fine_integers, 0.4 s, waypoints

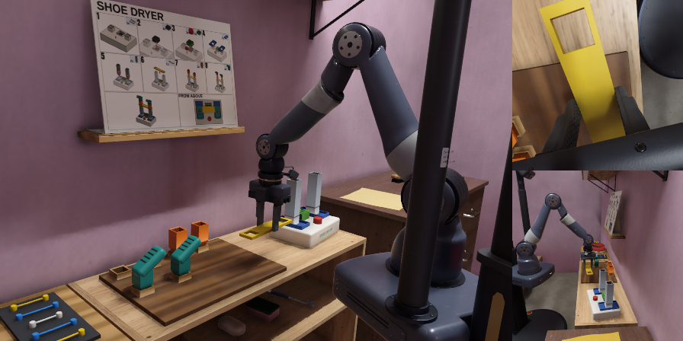R 431 207 847, 0 0 -100, -86 -51 0, 41. Base. Camera -557 690 1227, 89 -40 -20, -40 -92 5
43121,20718,84699,-27281,15578,20,4087,0,0,0

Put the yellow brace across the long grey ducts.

49516,9483,92661,-27325,15603,-24,3144,0,6,0
